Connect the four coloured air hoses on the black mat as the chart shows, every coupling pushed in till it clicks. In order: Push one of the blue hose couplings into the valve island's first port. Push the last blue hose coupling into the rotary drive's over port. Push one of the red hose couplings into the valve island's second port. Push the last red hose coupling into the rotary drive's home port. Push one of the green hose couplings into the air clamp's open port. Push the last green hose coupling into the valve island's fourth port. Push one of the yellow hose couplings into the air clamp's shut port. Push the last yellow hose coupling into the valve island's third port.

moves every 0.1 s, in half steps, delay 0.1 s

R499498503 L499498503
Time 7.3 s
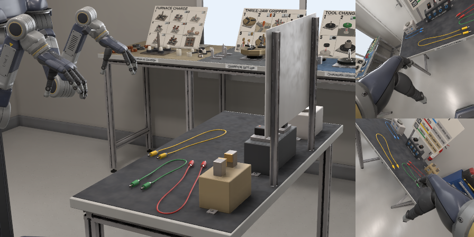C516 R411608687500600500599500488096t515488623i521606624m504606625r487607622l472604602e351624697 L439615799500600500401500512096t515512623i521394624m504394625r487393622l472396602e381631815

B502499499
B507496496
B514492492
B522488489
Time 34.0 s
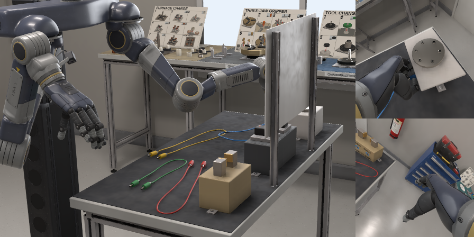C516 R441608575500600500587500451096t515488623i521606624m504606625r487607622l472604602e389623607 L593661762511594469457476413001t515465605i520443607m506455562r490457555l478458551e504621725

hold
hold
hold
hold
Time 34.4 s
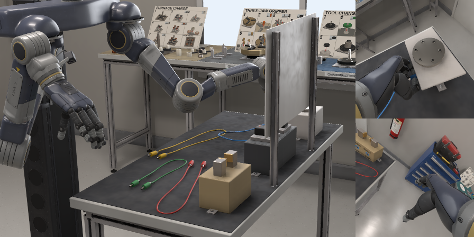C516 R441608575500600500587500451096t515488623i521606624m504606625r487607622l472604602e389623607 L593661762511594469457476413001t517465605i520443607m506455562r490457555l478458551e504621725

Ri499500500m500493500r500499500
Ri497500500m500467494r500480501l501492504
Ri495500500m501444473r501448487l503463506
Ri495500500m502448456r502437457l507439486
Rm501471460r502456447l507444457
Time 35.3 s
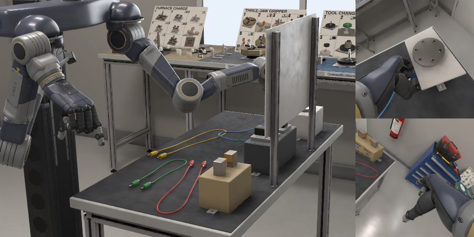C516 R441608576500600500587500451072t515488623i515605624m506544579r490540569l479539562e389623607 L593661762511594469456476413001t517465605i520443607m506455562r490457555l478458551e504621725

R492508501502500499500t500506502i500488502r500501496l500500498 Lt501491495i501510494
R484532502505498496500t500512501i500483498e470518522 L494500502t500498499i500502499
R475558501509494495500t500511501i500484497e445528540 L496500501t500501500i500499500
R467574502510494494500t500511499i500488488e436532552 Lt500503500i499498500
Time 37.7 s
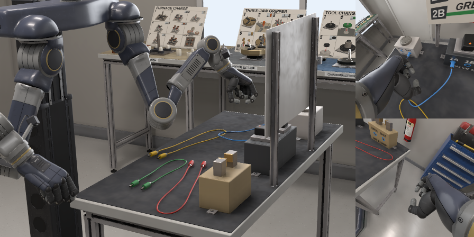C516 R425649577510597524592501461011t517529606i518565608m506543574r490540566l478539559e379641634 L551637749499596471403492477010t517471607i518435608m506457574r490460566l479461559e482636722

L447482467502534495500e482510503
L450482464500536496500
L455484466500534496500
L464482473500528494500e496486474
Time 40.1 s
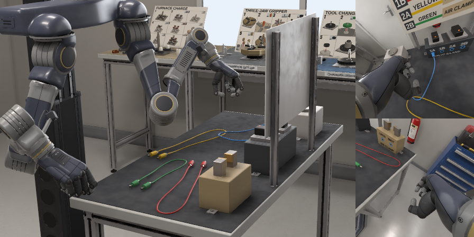C516 R437649590509597525593501464011t517529606i518565608m506543574r490540566l478539559e388641643 L541631751495597475401500517010t517471607i518435608m506457574r490460566l479461559e484632723

B505557513
B506562514
B506566515
B506568516
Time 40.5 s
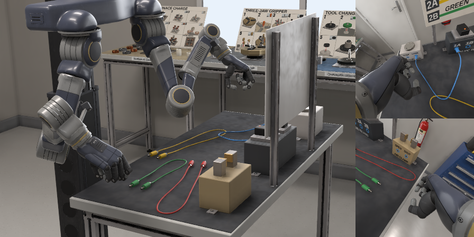C516 R457649612508596525595500467011t517529606i518565608m506543574r490540566l478539559e405641663 L554631778497597475401500513010t517471607i518435608m506457574r490460566l479461559e498632747

B506568516
B506567516
B505566515
B505563514
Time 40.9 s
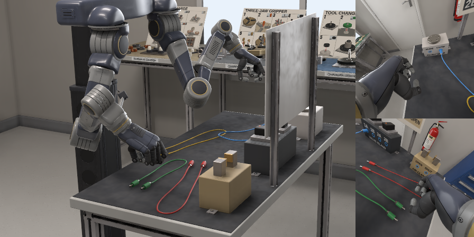C516 R479648640507597525596501472011t517529606i518565608m506543574r490540566l478539559e424641688 L568631810498597474400500508010t517471607i518435608m506457574r490460566l479461559e513632776

B505558513
B505552512
B505545511
B504538509
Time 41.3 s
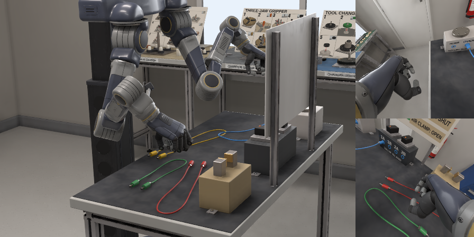C516 R496648664506597525597501476011t517529606i518565608m506543574r490540566l478539559e440641710 L578631837499597474400500504010t517471607i518435608m506457574r490460566l479461559e525632801

B503530507
B502521505
B501511503
hold
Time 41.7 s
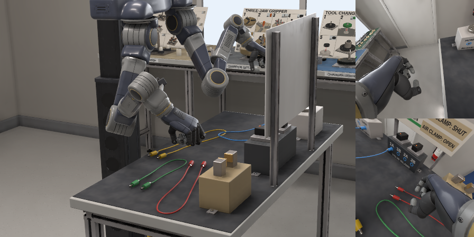C516 R504648675505597525597501478011t517529606i518565608m506543574r490540566l478539559e448641722 L583631850499597474400500502010t517471607i518435608m506457574r490460566l479461559e531632815

hold
hold
hold
hold
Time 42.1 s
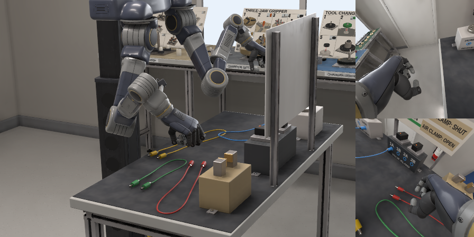C516 R504649674505596526597501478011t517529606i518565608m506543574r490540566l478539559e448641722 L582631849499597474400500502010t517471607i518435608m506457574r490460566l479461559e531632816

R500520522
R501546536
R503560546499502498500
R503562548
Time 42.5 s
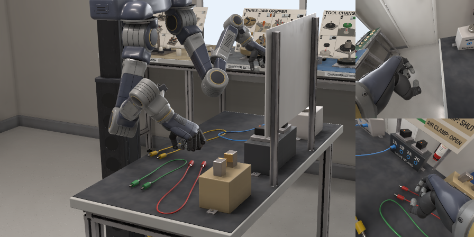C516 R504655679506597525597500478011t517529606i518565608m506543574r490540566l478539559e450644728 L582631849499597474400500502010t517471607i518435608m506457574r490460566l479461559e531632816

R502558538e532524567
R499552524e532516550
R499542513e521510533
R498528505e512504519
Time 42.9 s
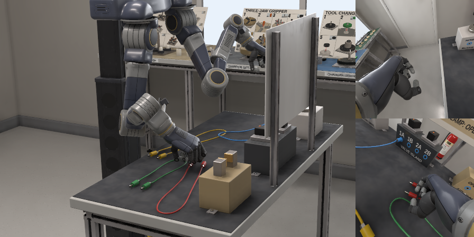C516 R505668686506597525597500477011t517529606i518565608m506543574r490540566l478539559e456649742 L582631850499597474400500502010t517471607i518435608m506457574r490460566l479461559e531632816

R499514503
hold
hold
Rt500499502
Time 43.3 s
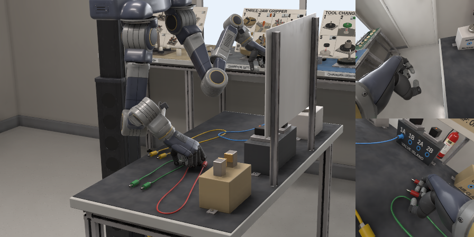C516 R504670687506597525597500477010t518530605i518565607m506543574r490540566l478539559e457650745 L582631850499597474400500502010t517471607i518435608m506457574r490460566l479461559e531632816

R499504503500500500500
Ri500495500
hold
Rt500499501
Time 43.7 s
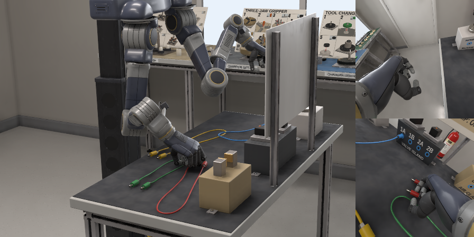C516 R504670687506597525597500477009t518530605i518563608m506543574r490540566l478539559e457650745 L582631850499597474400500502010t517471607i518435608m506457574r490460566l479461559e531632816

Ri501495500
Ri501495500
hold
Ri500495500
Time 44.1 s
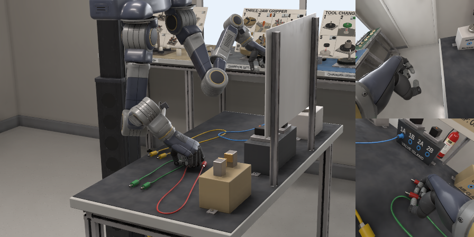C516 R504670687506597525597500477006t518530605i519558608m506543574r490540566l478539559e457650745 L582631850499597474400500502010t517471607i518435608m506457574r490460566l479461559e531632816

Ri500495500
Rt500501501i500498499
Rt501509498i502492495m500500498r500500498l501500499
Rt501515495i503487491m500500497r500500497l501500497
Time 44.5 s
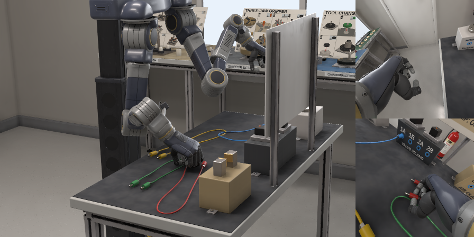C516 R504670687506597525597500477004t518530605i519555608m506543574r490540566l478539559e457650745 L582631850499597474400500502010t517471607i518435608m506457574r490460566l479461559e531632816

Rt501517493i503484489m500500497
Rt501517492i503483489m500500497r500500497
Rt501517491i504482488m500500497r500500497l501501498
Rm500500497l501501498
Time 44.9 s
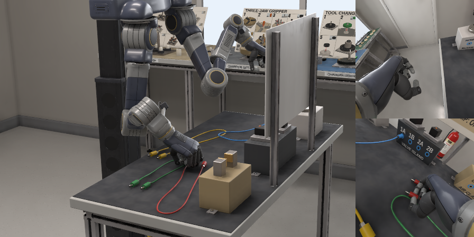C516 R504670687506597525597500477001t519533606i519556608m506543570r490540563l479539556e457650745 L582631850499597474400500502010t517471607i518435608m506457574r490460566l479461559e531632816

R503492501m500500497r500500497l500501498
R501464504
R504438505500506500500t501517490m500500497r500500497l500500498
R511430511503518501500
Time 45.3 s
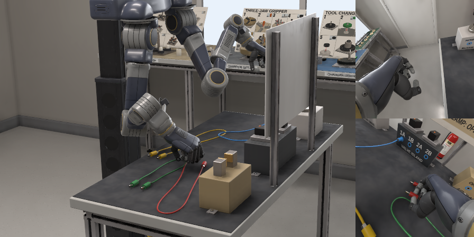C516 R505665687506597525597500476001t519534606i519556608m506544567r490540560l479540554e457649743 L583631849499597474400500502010t517471607i518435608m506457574r490460566l479461559e531632816

R518438514505528502500i504481487m500500497r500501498l500501498
R522456517505534502500
R526470518505536502500
R527478520507536502500m500501499r499501499l500501499
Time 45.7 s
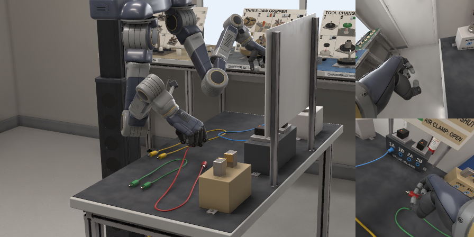C516 R509653690510596526590503456001t519534606i519556609m507544564r491541557l479541552e458649742 L582631850499597474400500502010t517471607i518435608m506457574r490460566l479461559e531632816

R525480520507536502500
R524482519506536500500
R524484519506536500500i504481487r500502499
R524486519506536500500
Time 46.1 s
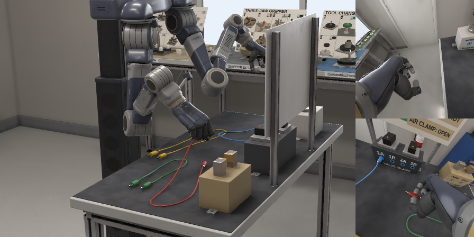C516 R515649693517595528574506433001t519534606i519556609m507544563r490541557l478542551e460650746 L582631850499597474400500502010t517471607i518435608m506457574r490460566l479461559e531632816

R524490519506536500500
R524492519506536500500
R525494520506536498500
R525496520506538498500
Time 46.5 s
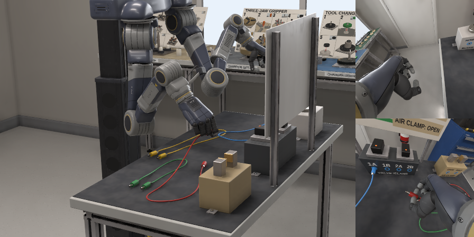C516 R521647697524593527553510416001t519534606i519555609m507544563r490543556l478542551e461650750 L582631850499597474400500502010t517471607i518435608m506457574r490460566l479461559e531632816

R525498520506538498500
R523500521506536498500
R522502519506536498500
R524504519505536496500
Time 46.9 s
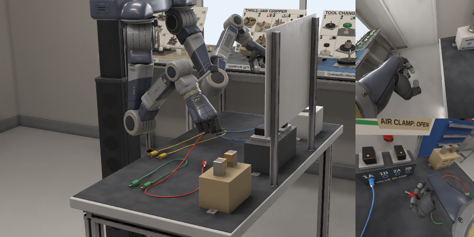C516 R527647701533592523528513405001t519534606i518555609m507544563r490543556l478542551e461651753 L582631850499597474400500502010t517471607i518435608m506457574r490460566l479461559e531632816

R525506520505536496500
R525506520507536495500
R525508520507536495500
R524512519505536496500
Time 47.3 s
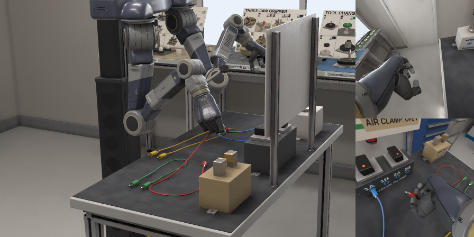C516 R534649705541590516502517401001t519534606i518555609m507544563r490543556l478542551e461651753 L582631850499597474400500502010t517471607i518435608m506457574r490460566l479461559e531632816

R526514518504538494500
R525516520504538494500e507498469
R523516521504536494500e512498465
R522518519504536494500e518496468
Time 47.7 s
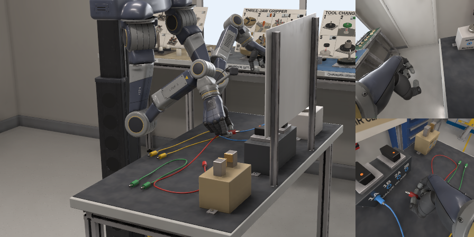C516 R540652709548588506475520405001t519534606i518555609m507544563r490543556l478542551e463651749 L582631850499597474400500502010t517471607i518435608m506457574r490460566l479461559e531632816

R522518519502534495500
R517516517502530495500
R514512514503522497500
hold
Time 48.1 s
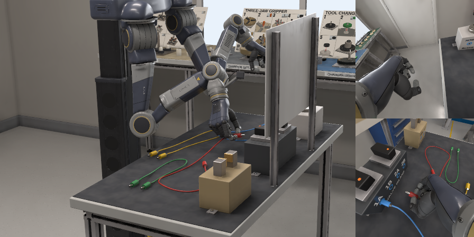C516 R545656712551586496454523414001t519534606i518555609m507544563r490543556l478542551e466650743 L582631850499597474400500502010t517471607i518435608m506457574r490460566l479461559e531632816

R499500503500502500500
hold
hold
R508506493505498509500
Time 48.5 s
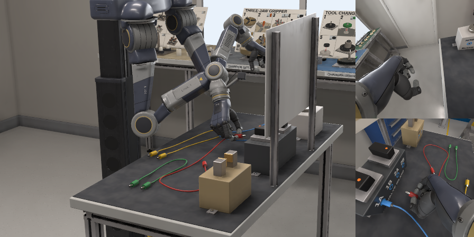C516 R545656713551586495452524416001t519534606i518555609m507544563r490543556l478542551e468650742 L582631850499597474400500502010t517471607i518435608m506457574r490460566l479461559e531632816

R519512482511496517500
R526514477513494523500
R527512477514494525500e557476453
R530506478511496517500
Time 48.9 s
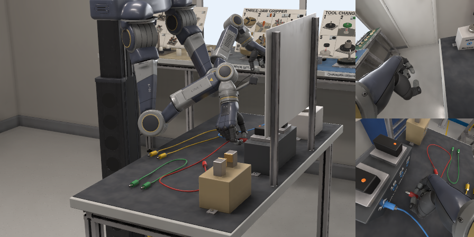C516 R549659709539592503451524416001t519534606i518555609m507544563r490543556l478542551e474647733 L583631850499597474400500502010t517471607i518435608m506457574r490460566l479461559e531632816

R532502483508498510500
R518500491
hold
R498498501
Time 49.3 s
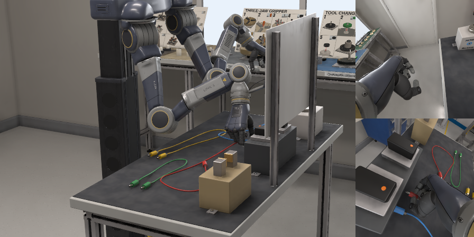C516 R554660706532594508451524417001t519534606i518555609m507544563r490543556l478542551e483643727 L582631850499597474400500502010t517471607i518435608m506457574r490460566l479461559e531632816

hold
hold
hold
R499500498
hold
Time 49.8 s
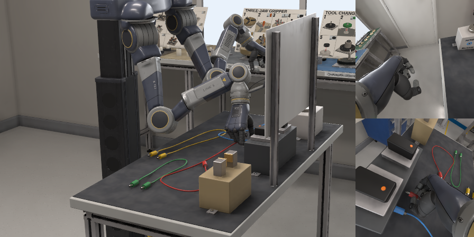C516 R554660706533594508451524416001t519534606i518555609m507544563r490543556l478542551e483643727 L582631850499597474400500502010t517471607i518435608m506457574r490460566l479461559e531632816

hold
hold
R504498499498498501500
R509498495498496501500
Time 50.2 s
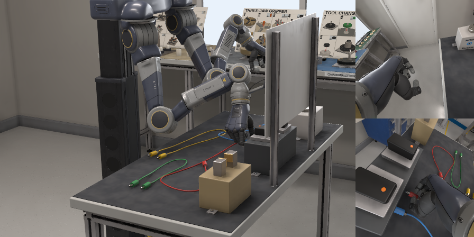C516 R554660706533594508451524417001t519534606i518555609m507544563r490543556l478542551e483643727 L582631850499597474400500502010t517471607i518435608m506457574r490460566l479461559e531632816

R509498495
R507498495
hold
R501500497
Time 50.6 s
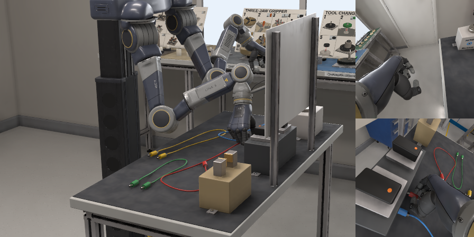C516 R556660705532594508452523415001t518534607i518556609m507544563r490543556l478542551e484642726 L582631850499597474400500502010t517471607i518435608m506457574r490460566l479461559e531632816

hold
hold
hold
R501498497
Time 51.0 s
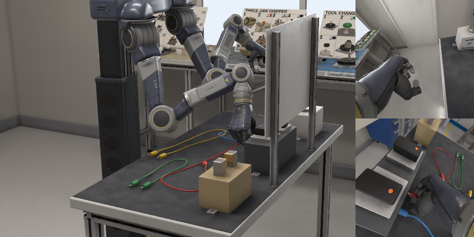C516 R556660704532594508452523415001t518534607i518556609m507544563r490543556l478542551e484642726 L582631850499597474400500502010t517471607i518435608m506457574r490460566l479461559e531632816

R507498495
R512498493
R514498492
R516498492
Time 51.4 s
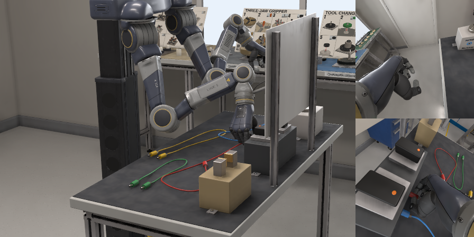C516 R558660704532594508452523415001t517534606i518556609m507545563r490543556l478542551e485641726 L582631850499597474400500502010t517471607i518435608m506457574r490460566l479461559e531632816

R518500491
R519500488
R516498492
R515498490
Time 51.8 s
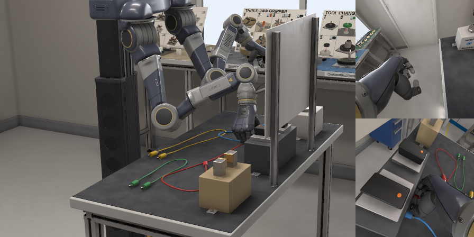C516 R559660703532594508452523416001t515534606i518556609m507545563r490543556l478542551e487640725 L582631850499597474400500502010t517471607i518435608m506457574r490460566l479461559e531632816

hold
hold
R505498496
R496498501
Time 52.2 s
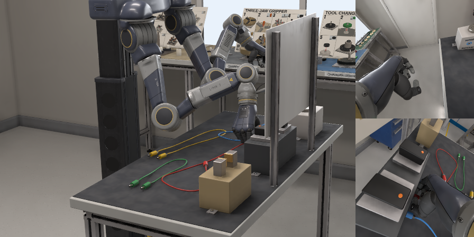C516 R560660703532594508452524416001t514534606i518556609m507544563r490543556l478542551e487640725 L582631850499597474400500502010t517471607i518435608m506457574r490460566l479461559e531632816

R491498505
R490498506
R490498506
hold
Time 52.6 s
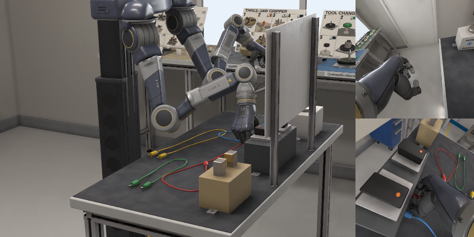C516 R559660703533594508452524415001t517534607i518556609m507544563r490543556l478542551e486641726 L583631849499597474400500502010t517471607i518435608m506457574r490460566l479461559e531632816

hold
R493498505502500499500
hold
R491498505500500500500
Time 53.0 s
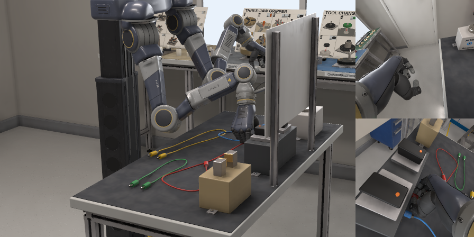C516 R559660703533594508452524415001t517534607i519556609m507544563r490543556l478542551e486641726 L583631849499597474400500502010t517471607i518435608m506457574r490460566l479461559e531632816

R493498503t500510495i502489494 L498500505
R496498501t500501500i500499500 L501502508
R498498501t500499500i500501500 L502504510
Rt501497500i500503500
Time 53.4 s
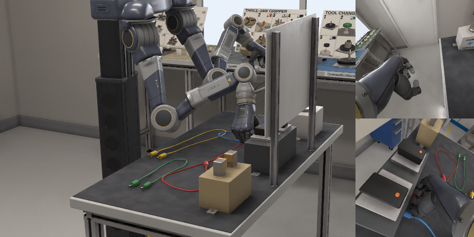C516 R559660703533594508453524415002t517533607i518556610m507544563r490543556l478542551e486641726 L583631850499597474400500502010t517471607i518435608m506457574r490460566l479461559e532632816

Rt500496499i500503499
Rt500493500i499509499m500499502r500499502l500499501
R496494501i499508499m500499506r500498504l501498503
R493482505t500499500i499505499r500499503l501497504
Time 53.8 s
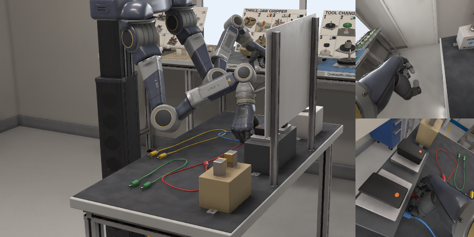C516 R559660703533594508452524415011t517527607i518563609m507544564r490542557l478541551e486641726 L583632851499597474400500502010t517471607i518435608m506457574r490460566l479461559e532632817

R492470507499498498500t500502499i500501499m500500506r500499506l501499505e512506525
R494466507499496498500t500503499m500500506e524516562
R488470509497496499500l500499503e526520580
R464472518493488498500r500500502l500500502e493522565
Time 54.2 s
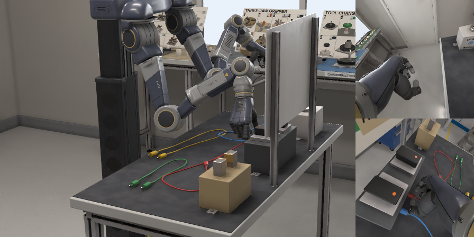C516 R557654704534594509454524414011t517528606i517565608m507543572r490541563l479540557e488643732 L583631851499597474400500502010t517471607i518435608m506457574r490460566l479461559e532632817

R442468529489476494500r500500502l500500502e456524542
R441470520491468493500
R452480510492466495500l500500501
R464490495493464498500r500499501
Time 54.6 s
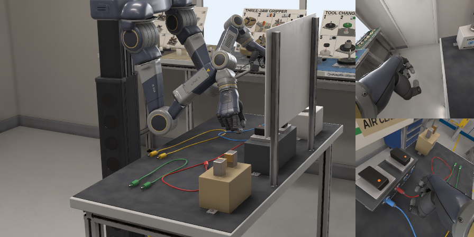C516 R547648709535593509472520406011t517529606i518565608m507543574r490541565l479539559e482648743 L583631851499597474400500502010t517471607i518435608m506457574r490460566l479461559e532632817

R473496485496464500500
R477498479496464501500
R478500476496464501500
R480498476496464501500
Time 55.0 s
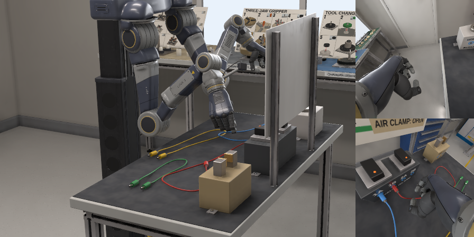C516 R541647705532594515499516401011t517529606i518565608m507543574r490540566l478539559e474650746 L583632851499597474400500502010t517471607i518435608m506457574r490460566l479461559e532632817

R480498476496464500500
R480500476494464500500
R478500476494464500500
R478500476496464500500
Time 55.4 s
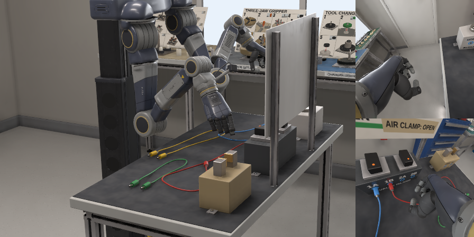C516 R537647700526594520526513404011t517529606i518565608m507543574r490540566l478539559e471650747 L583631851499597474400500502010t517471607i518435608m506457574r490460566l479461559e532632817

R480500476496464500500
R481500477496464500500
R481498477496464500500
R481498477496464500500e500496477
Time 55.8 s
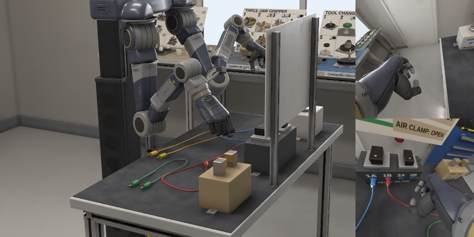C516 R532647695521595524551510415011t517529606i518565608m507543574r490540566l478539559e470650746 L583631851499597474400500502010t517471607i518435608m506457574r490460566l479461559e532632817

R481498477496464500500
R481500477497464499500
R483502477497464497500
R481506477497464497500
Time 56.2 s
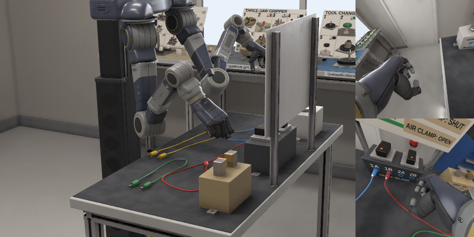C516 R528647689515595526573507432011t517529606i518565608m507543574r490540566l478539559e471649741 L583631851499597474400500502010t517471607i518435608m506457574r490460566l479461559e532632817

R479508478495464498500
R481512477495464498500
R480514476497464497500
R480518476497464497500
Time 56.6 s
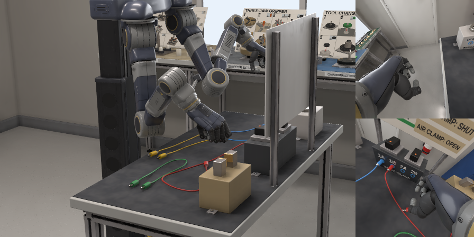C516 R524650684509596526589504454011t517529606i518565608m507543574r490540566l478539559e471648736 L583631851499597474400500502010t517471607i518435608m506457574r490460566l479461559e532632817

R481524477497464497500
R481526477497464497500
R481526477499466496500
R483522483499470496500
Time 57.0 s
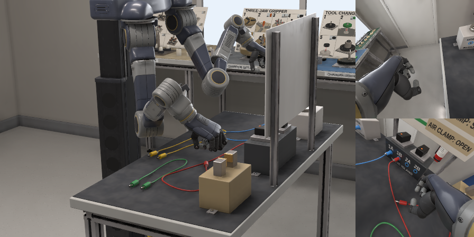C516 R520655679504596526598501480011t517529606i518565608m507543574r490540566l478539559e471646730 L583631851499597474400500502010t517471607i518435608m506457574r490460566l479461559e532632817

R484520487497474499500
R491512493497484499500
hold
R499498503500500500500
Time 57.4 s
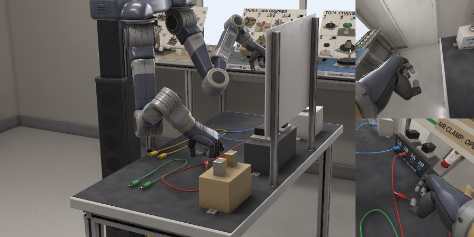C516 R517659676502597526600499496011t517529606i518565608m507543574r490540566l478539559e471644725 L583631851499597474400500502010t517471607i518435608m506457574r490460566l479461559e532632817

hold
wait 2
R498514522500498500500
R499532541
R499542537498498501500
